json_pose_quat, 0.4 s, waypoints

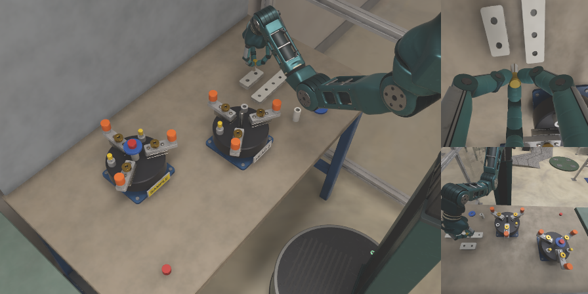R 571 -282 144, 1 -1 -100, -65 76 -1, 8, tips 0 -12 151, 11 7 151, -10 6 152. Camera 120 824 1221, 28 -53 -80, -88 -47 1
{"arm": {"position": [0.571, -0.282, 0.144], "rotation": [0.003, -0.345, 0.939, -0.005], "gripper": 0.008, "thumb": [0.000, -0.012, 0.151], "index": [0.011, 0.007, 0.151], "middle": [-0.010, 0.006, 0.152]}}

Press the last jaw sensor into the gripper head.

{"arm": {"position": [0.549, -0.210, 0.178], "rotation": [0.000, -0.371, 0.929, 0.003], "gripper": 0.027, "thumb": [0.000, 0.015, 0.133], "index": [-0.022, -0.012, 0.122], "middle": [0.023, -0.013, 0.122]}}
